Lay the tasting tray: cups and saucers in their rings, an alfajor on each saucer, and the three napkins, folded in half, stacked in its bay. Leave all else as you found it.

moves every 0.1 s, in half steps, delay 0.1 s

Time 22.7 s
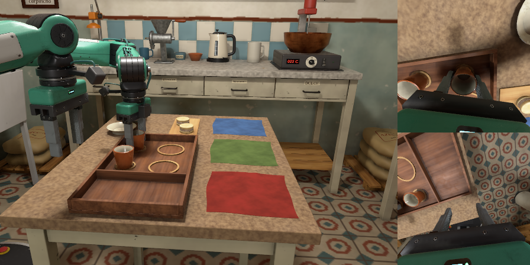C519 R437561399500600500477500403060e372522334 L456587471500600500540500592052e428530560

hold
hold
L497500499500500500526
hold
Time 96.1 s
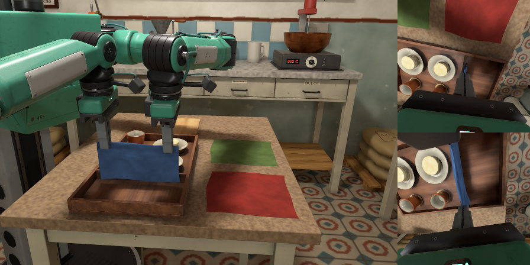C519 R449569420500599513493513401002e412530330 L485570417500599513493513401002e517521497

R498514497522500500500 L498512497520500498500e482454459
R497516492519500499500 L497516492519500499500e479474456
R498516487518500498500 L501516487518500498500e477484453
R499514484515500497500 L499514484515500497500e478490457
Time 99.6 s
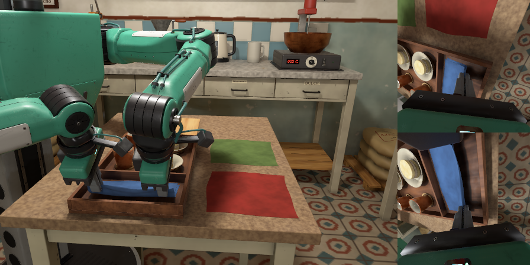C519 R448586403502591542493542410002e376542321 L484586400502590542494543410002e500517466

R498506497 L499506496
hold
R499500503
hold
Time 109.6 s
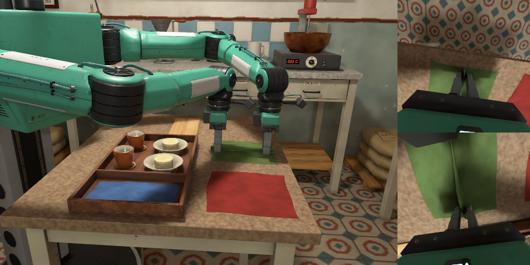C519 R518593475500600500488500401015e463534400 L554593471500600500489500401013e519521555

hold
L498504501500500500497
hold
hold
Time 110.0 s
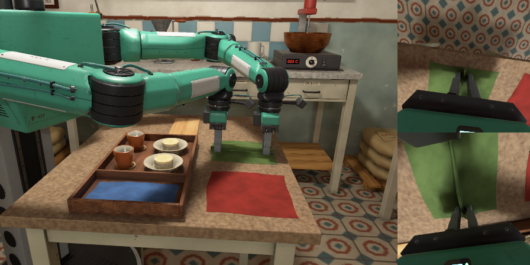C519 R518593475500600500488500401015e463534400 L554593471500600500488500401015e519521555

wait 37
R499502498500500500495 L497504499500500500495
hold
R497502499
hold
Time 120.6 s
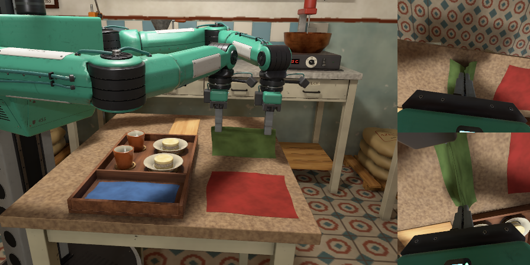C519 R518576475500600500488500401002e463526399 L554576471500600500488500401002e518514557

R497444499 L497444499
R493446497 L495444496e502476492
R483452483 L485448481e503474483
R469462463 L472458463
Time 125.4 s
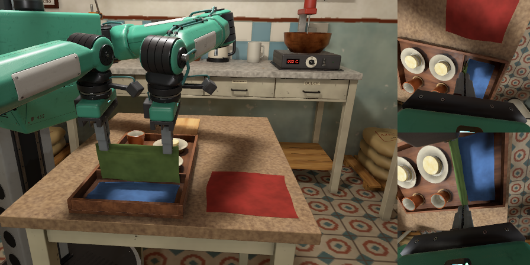C519 R449569419501598519492519402002e408528328 L486570416501598519493519402002e515504495

R496512488519500499500 L496512488519500499500
R497510485517500500500 L497512485516500499500
R498510482514500500500 L500512483513500498500
R498512482513500498500 L499510481513500498500
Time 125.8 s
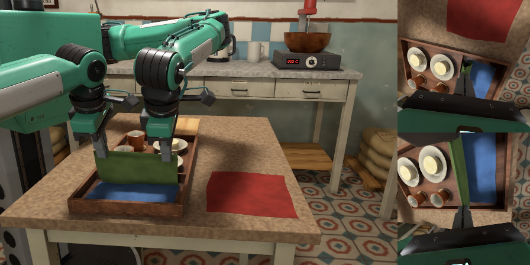C519 R449572416501594533493533406002e396533324 L485573413502594533493533406002e511505484

R498512482512500499500 L498510482511500498500
R498512482507500500500 L499512484506502498500
R498512482504500499500 L499512484504502499500
R498512482504500499500 L497512485504500499500
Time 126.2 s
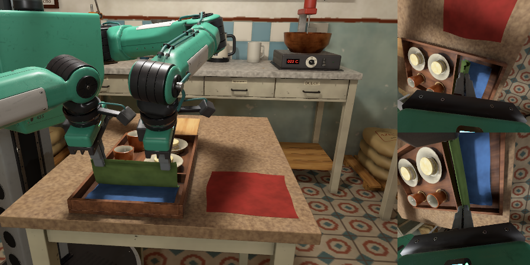C519 R448575411502592540493540409002e386536322 L485575408503592539493539408002e507508476

R496514483 L497512485504500499500
R497514485503500501500 L498514482
R498514487 L500514483e484508477
R498514487e483498497 L501516487
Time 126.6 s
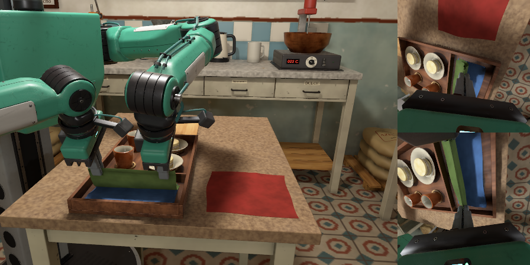C519 R448578407502591542493542410002e380537321 L484579404503591542493542410002e504510471

R498516487 L499516488500500500500
R498516487 L499516488
R496518488 L499520488
R499516488 L500518490
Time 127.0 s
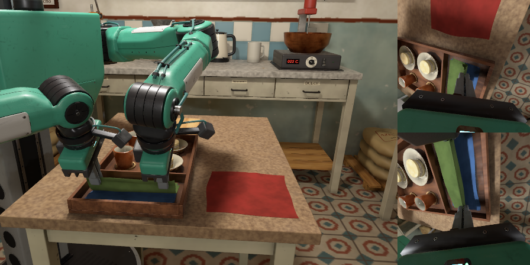C519 R448582404502591542493542410002e377537320 L484583401502591542493542410002e501512468

R499516491 L499516491
R498514494 L499512491
R497510495 L498508494
R498506497 L498504497
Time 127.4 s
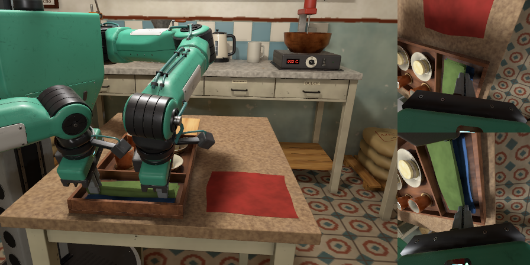C519 R448586401502591542493542410002e375538320 L484586399502591542493542410002e499515465

R499502498
hold
L499498503
hold
R499498503500500500514 L499498503500500500514
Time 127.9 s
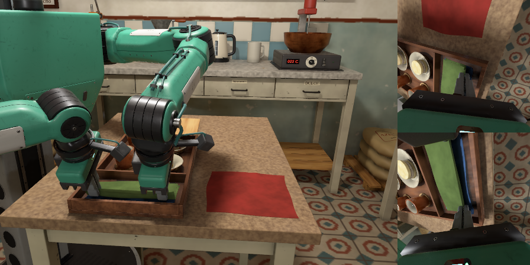C519 R448586401502591542493542410002e374539320 L484587398503591542493542410002e499515464

R499498503500500500512 L499498503500500500512
hold
hold
hold
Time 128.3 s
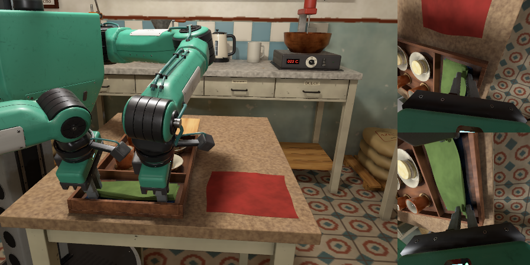C519 R448586401502591542493542410014e374539320 L484587398502591542493542410014e499515464

hold
R498494501 L497494499
R499488498 L498490497
R499482496 L498482494
R499480496 L498478494
R500476493 L498476494
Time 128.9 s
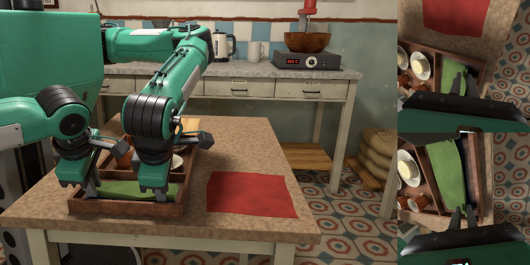C519 R448584400502591542493542410014e373538320 L484585397502591542493542410014e498515464

R500472490 L499474491
R500472490 L499472488
R499474491500500500506 L500474490500500500506
R511480498494500499500 L509478499496500501500
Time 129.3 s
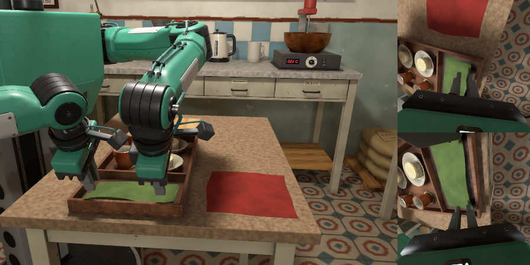C519 R448579398502591542493542410014e372536320 L484580394502591542493542410014e496513462

R523484506488500501513 L522482507488500501514
R539482514482500502500 L539480514481500501500
R551478518478500500507 L551476518478500500507e537478554
R565478521477500501500e601480520 L565478523477500501500e540480562
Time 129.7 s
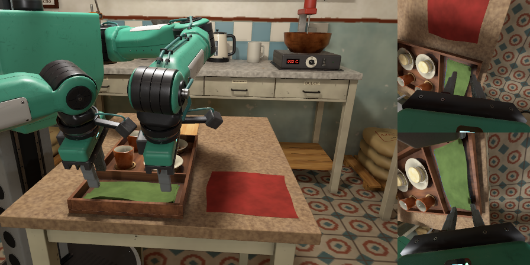C519 R453575398501594535493535407033e381534320 L489575395502594535492535407033e500510467

R575482524478502500500 L576484525480500502500
R583490525481502501500 L586492526482500502500
R587498528486502500500 L590500525486502500500
R589500526487502499500 L591500522488502501500
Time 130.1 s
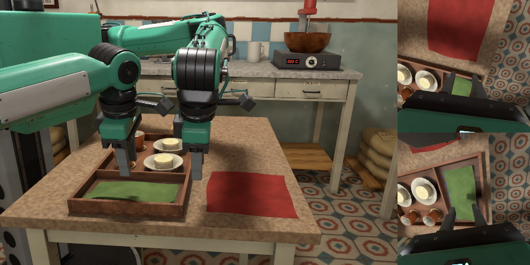C519 R469572402501598520492520402040e403530326 L505572399501598520492520402040e509508481

R590500528487502499500 L591498522488502501500e519506538
R591502530488502501500 L591500522487502499500e517506535
R591504530488502501500 L592500524487502499500e514510531
R590504528487502499500 L589500524488502501500
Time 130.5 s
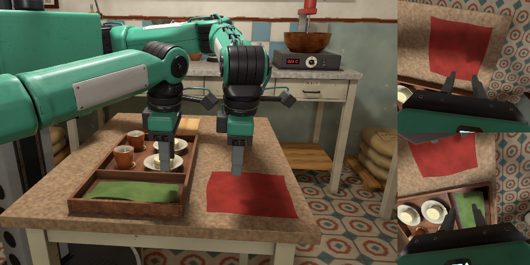C519 R489572408500599511490511401040e423528337 L525573404501599511490511401040e514509490

R586504526489502498500 L584500523488502501500
R576512523489502498500 L574510522490502500500
R562522520490502500500 L561522518490502500500
R541534513 L541534513
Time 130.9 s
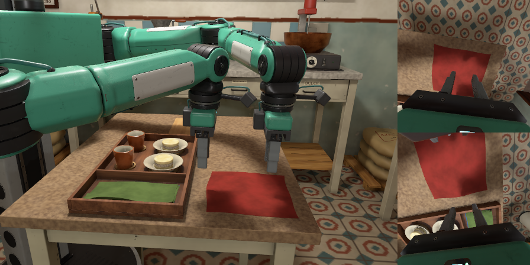C519 R507574413499600503488503401040e438526350 L544574408500600503489503401040e517512496

R521544505 L522546507
R507546500 L506546501499500498500e497520492
R500538500 L497538499e498516494
R497526502 L497526502
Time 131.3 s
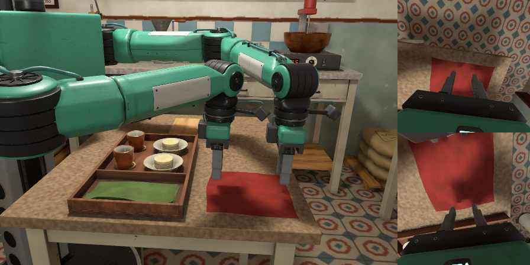C519 R514583415499600500488500401040e442530355 L550583410499600500488500401040e517517497

R498516501499500498500 L497516502
R498510501 L497508502
hold
hold
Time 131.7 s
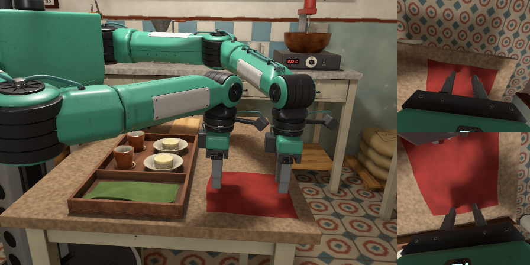C519 R514588415500600500488500401040e442532356 L550588410500600500488500401040e517519497

hold
hold
hold
R497498499
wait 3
R498500501 L497500502
R498504501 L497504502
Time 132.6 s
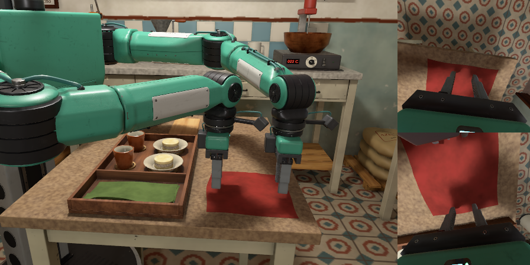C519 R514588415500600500488500401040e442532355 L550588410500600500488500401040e517519497

R498508501 L498508504
R498512501 L499512503
R498514501 L499512503
R497512499 L498510501
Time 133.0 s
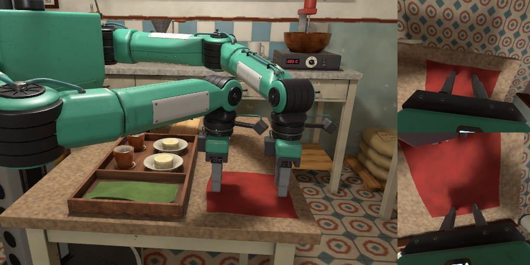C519 R514590415500600500488500401040e442533356 L550590411500600500488500401040e517521497

R497510499 L497508502
R498508501 L497508502
R499506503 L498506504
R498502501
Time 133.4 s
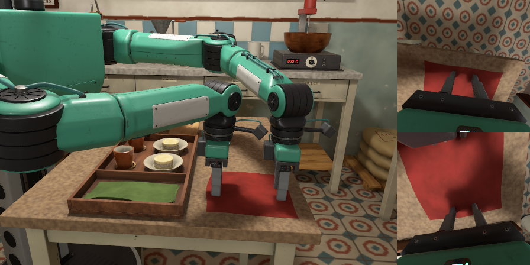C519 R514593415500600500488500401040e442534356 L550593411500600500488500401040e517522497

R498502501 L499502503
hold
L498502501
hold
R498502501500500500496 L498502501500500500496
hold
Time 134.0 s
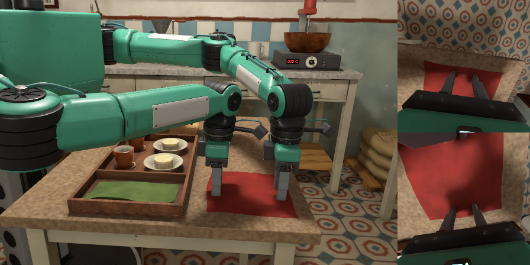C519 R514593415500600500488500401040e442534356 L550593411500600500488500401040e517522497

hold
hold
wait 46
R498502501500500500496 L498502501500500500496
hold
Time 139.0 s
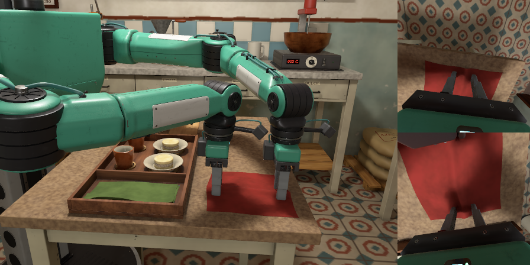C519 R514593415500600500488500401036e442534356 L550593411500600500488500401036e517522497

hold
hold
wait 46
R497502499500500500496 L498502501500500500496
hold
